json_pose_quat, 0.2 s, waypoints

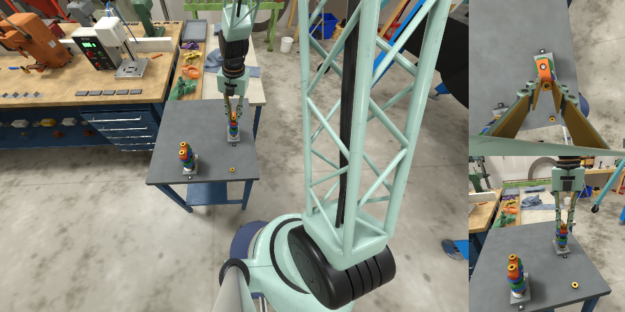R 651 179 196, 0 0 -100, -33 -94 0, 30. Camera 48 206 793, 51 -3 -86, -5 -100 0
{"arm": {"position": [0.651, 0.179, 0.196], "rotation": [0.002, -0.986, 0.167, -0.002], "gripper": 0.030}}

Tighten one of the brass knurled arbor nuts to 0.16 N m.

{"arm": {"position": [0.651, 0.181, 0.196], "rotation": [0.000, -0.986, 0.168, -0.002], "gripper": 0.039}}
